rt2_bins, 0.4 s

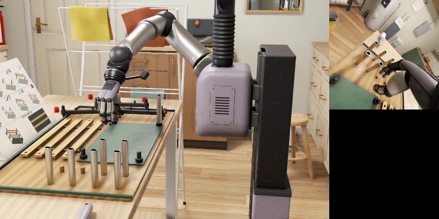R 375 99 157, 0 -1 -100, 22 97 -1, 28, tips 13 19 105, 20 60 105, 6 60 106, -8 34 55. Base. Camera 15 1358 556, 15 -95 -27, -99 -16 0

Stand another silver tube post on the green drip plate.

0 130 172 115 127 129 134 166 128 128 128 128 128 128 128 128 128 128 128 128 128 128 128
